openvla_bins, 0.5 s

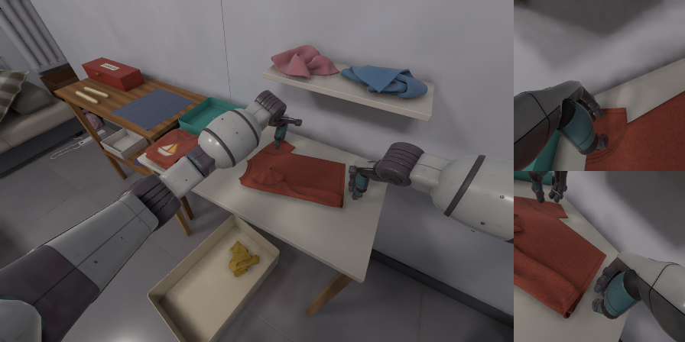R 344 72 751, -2 75 66, 21 -65 73, 14, tips 21 41 153, 30 75 155, 6 75 155. L 95 -129 916, 0 67 74, -29 71 -65, 38, tips 21 -29 153, 29 -87 154, 6 -87 154. Base. Head 12 48. Camera 1381, 0 -67 -74

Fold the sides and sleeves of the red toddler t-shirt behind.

128 128 128 128 128 128 31 128 128 128 128 128 128 128 128 128 135 115 150 128 128 128 81 128 128 128 128 128 128 128 128 128 128 128 128 128 128
